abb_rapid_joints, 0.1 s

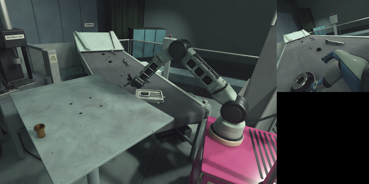R joints 11 49 2 93 64 -40 28, 1065 -306 699, 82 -10 -57, -12 -99 0, 69, tips 13 -2 104, 20 81 106, 5 80 105, -8 34 56, -18 32 50. Camera 461 895 1304, 34 -83 -45, -91 -41 6
MoveAbsJ [10.8,49.1,1.7,93.2,64.5,-39.8,28.2], vmax, fine, tool0;
g_MoveTo 69.3;
Set_thumb [12.5,-1.6,104.3];
Set_index [19.8,80.5,105.6];
Set_middle [5.2,80.2,105.3];
Set_ring [-8.3,33.9,55.6];
Set_little [-17.8,32.4,50.2];

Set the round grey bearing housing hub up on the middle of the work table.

MoveAbsJ [10.5,49.7,1.7,92.2,65.3,-39.8,27.4], vmax, fine, tool0;
g_MoveTo 69.8;
Set_thumb [12.7,-1.9,104.3];
Set_index [19.8,80.7,105.6];
Set_middle [5.1,80.4,105.3];
Set_ring [-8.1,34.0,55.8];
Set_little [-17.2,32.5,50.3];
